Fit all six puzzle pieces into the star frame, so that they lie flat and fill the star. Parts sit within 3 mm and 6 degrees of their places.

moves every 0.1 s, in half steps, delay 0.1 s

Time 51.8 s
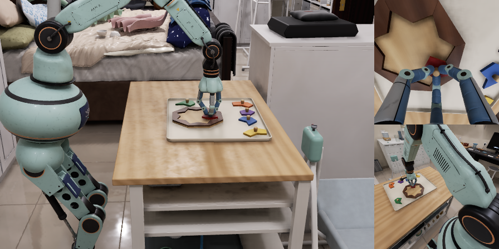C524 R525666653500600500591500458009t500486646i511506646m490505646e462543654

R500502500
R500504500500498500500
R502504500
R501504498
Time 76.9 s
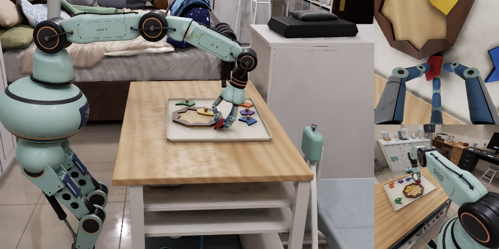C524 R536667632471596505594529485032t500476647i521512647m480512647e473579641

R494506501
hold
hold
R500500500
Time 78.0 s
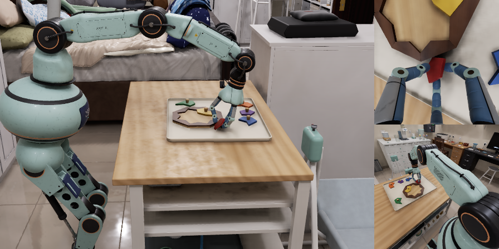C524 R534667632471596505595529485032t500476647i521512647m480512647e472575641

R494496501
R496494501
R496494501
R496494501
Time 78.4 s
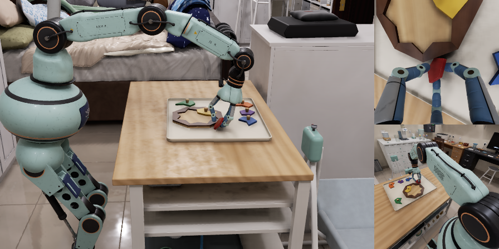C524 R533666633471596505594529485032t500476647i521512647m480512647e472573641

R496494501
R496494501
hold
R498496500
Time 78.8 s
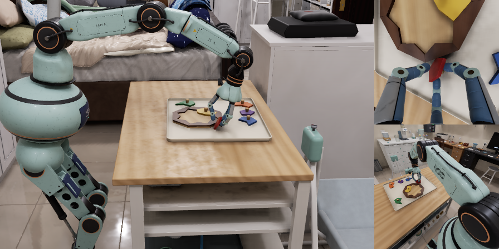C524 R532665633471596505595529485032t500476647i521512647m480512647e471571642

hold
R500500500
hold
hold
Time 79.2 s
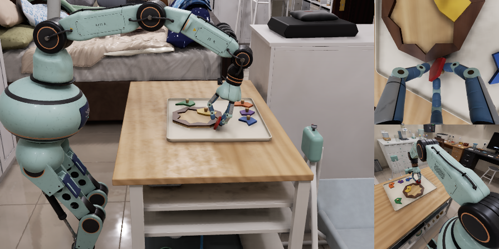C524 R532665633471596505594529485032t500476647i521512647m480512647e471571642

hold
Rt500505500i496498500m504497500
hold
Rt500505500i496497500m505498500
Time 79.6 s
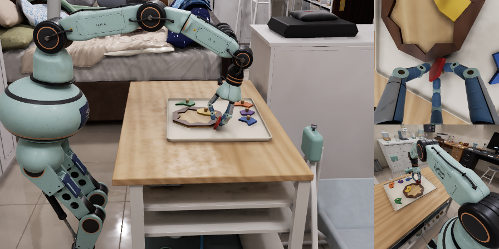C524 R532665633471596505594529485026t500480647i519511647m482510647e471571642

Rt500505500i495497500m505498500
Rt500505500m505498500
Rt500505500i495497500m505497500
Rt500505500i495497500m505497500
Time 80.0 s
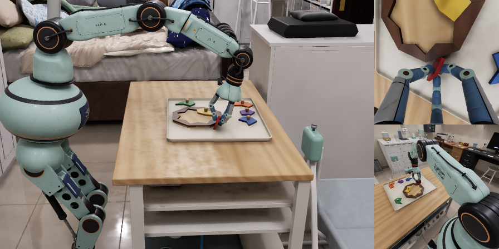C524 R532665633471596505594529485015t500485647i514508647m487508647e471571642

Rt500501500i495497500m505497500
Ri495497499m501499499
Rt500500499i494496499
Ri494496499m499500499
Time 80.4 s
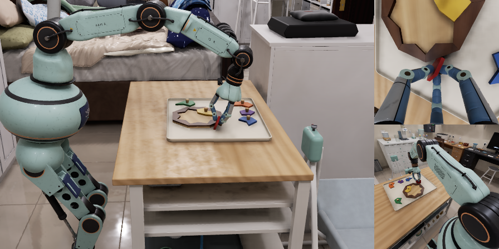C524 R532665633471596505594529485010t500485647i510506647m489507647e471571642

hold
Rt500503499i497497498m503498499
Rt500507497i494495495m508496496
Rt500510496i491493493m512493494
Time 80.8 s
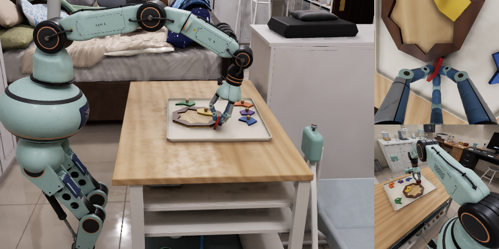C524 R532665633471596505594529485009t500485647i508506647m489506647e471571642

Rt500507497i492494495m508495496
hold
hold
R500494500i493494495
R500488498i494495496m506496496
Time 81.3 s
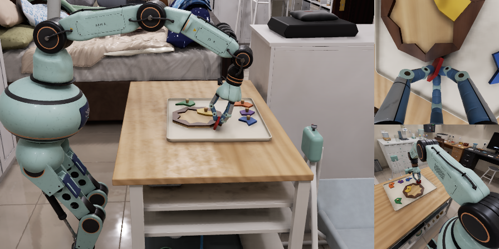C524 R532665633471596505594529485007t500486647i507506647m490506646e471571642

R500484498
R500484500
R500482500500498498500
R500482500501496496500
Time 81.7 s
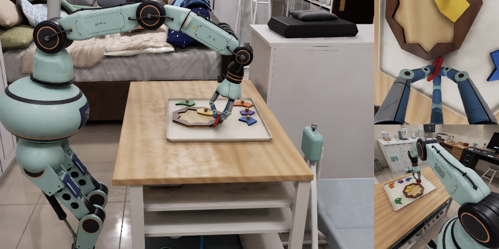C524 R532661633471596505595529485006t500486647i506506646m492506645e471568642

R502484500504492493500
R501490498506490490500t500507497i495494496m503496498
R501492496507488488500
R501492496507486488500
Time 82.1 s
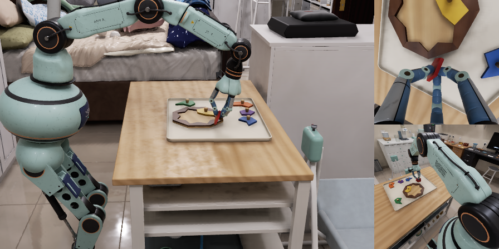C524 R533659632477597506597523492006t500486647i506506646m492506645e469561641

R503494497509484485500
R505496497509484485500
R505496495509484485500
R505494495508484483500
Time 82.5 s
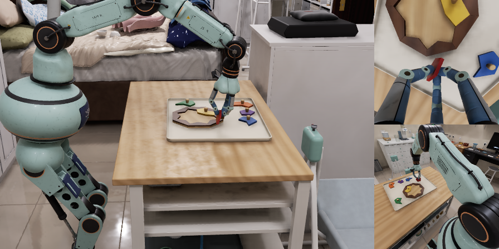C524 R534658632486599510599513505006t500486647i506506646m492506645e466555639

R503496495510484481500
R503496495510482481500t500508496i496493496m502495498
R505498495510480483500
R505498495510480483500
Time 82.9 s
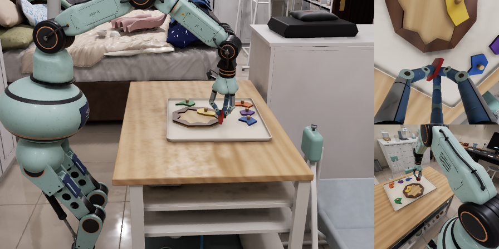C524 R535657631498599516598499518005t500486647i506505646m492506645e463550637

R505500495510482483500
R505498495508484483500
R503500495508484483500
R503500495509484485500
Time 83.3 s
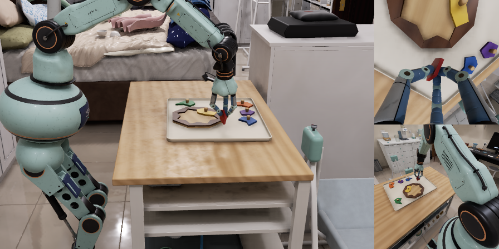C524 R536656630508597523594485531005t500486647i506505646m492505645e462547635

R503500495509486485500
R503500495507486486500
R503500495507486488500t500509496i497493497m501496499
R503500497507486488500
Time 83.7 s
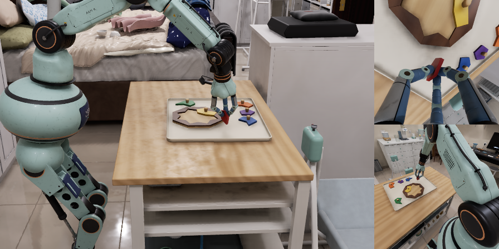C524 R537656629515594529588474540005t500486647i506505646m492505645e461547632

R503502497509486485500
R503502495509486485500
R503502495507486488500
R505502497507486488500
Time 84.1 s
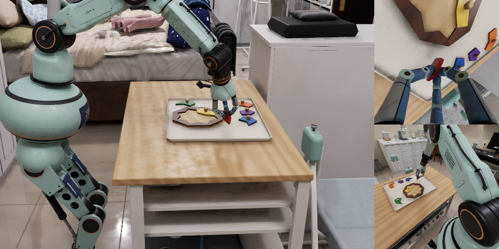C524 R538657628521591537580463547006t500486647i506505646m491505645e460548629

R505502495509486485500
R504502493508484483500
R503504495508482483500
R503504497510482483500
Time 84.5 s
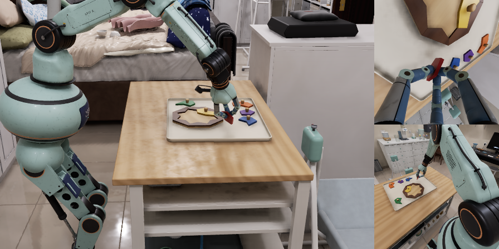C524 R539657628525586545570452553006t500486647i506505646m491505645e460550626

R505506495512482481500
R506506492512480481500
R506506492511478479500
R505508495511478479500
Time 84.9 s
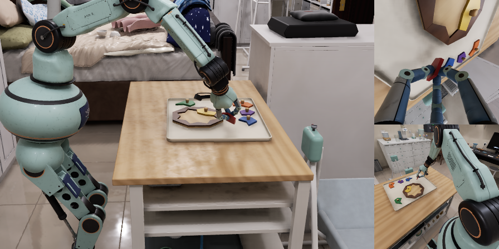C524 R540658627529578555553439558006t500486647i506505646m491505645e461556621

R505510497511478479500
R505512495512480481500
R503514495512482482500
R501516498510484483500
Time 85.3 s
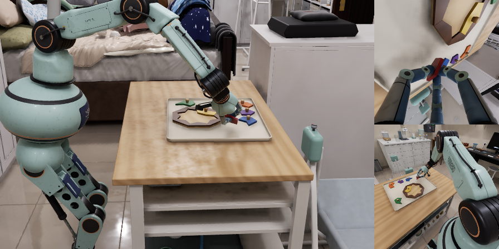C524 R541660626531568566534427560006t500486647i506505646m491505645e462564616

R501516498506490490500
R500518498
R500516500
R500514500
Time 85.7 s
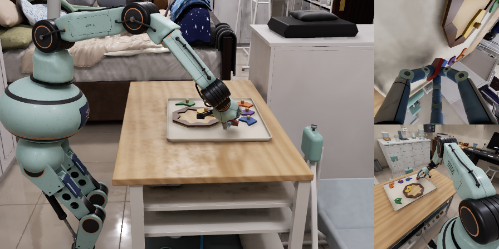C524 R542663626530564570526423559006t500486647i506505646m491505645e463570615

R500508500
hold
hold
hold
hold
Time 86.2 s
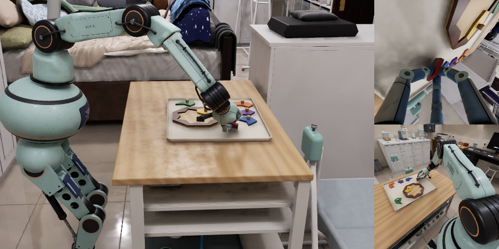C524 R542665626531564570526423559006t500486647i506505646m491505645e463570615

R500502500
hold
R500504500
hold
R500502500
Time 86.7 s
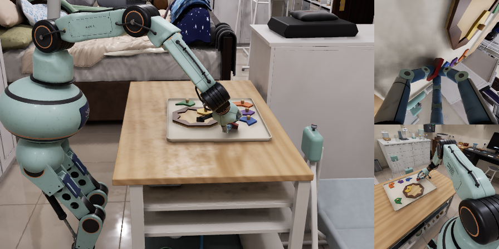C524 R542665626531564570526423559006t500486647i506505646m491505645e463571615

R502502500
hold
R500502500
hold
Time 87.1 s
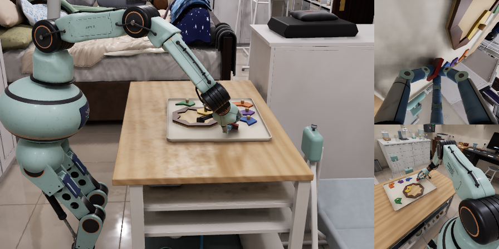C524 R542666626531564570526423559006t500486647i506505646m492506645e463571615

hold
Rt500507497i498495498m500497500
Rt500502499i499498499m500499500
Rt500499500i501501500m499501500
Rt500497500i503502500m497502500
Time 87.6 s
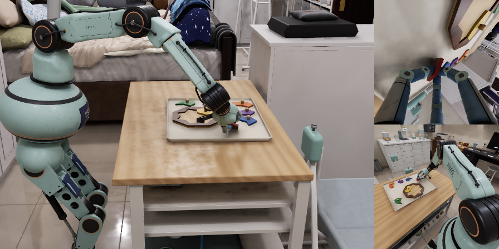C524 R542666626531564570526423559006t500485647i506506646m492506645e463571615

Rt500495500i505502500m495502500
Rt500492499i512505500m491504500
Rt500495500i510504501m493503501
hold
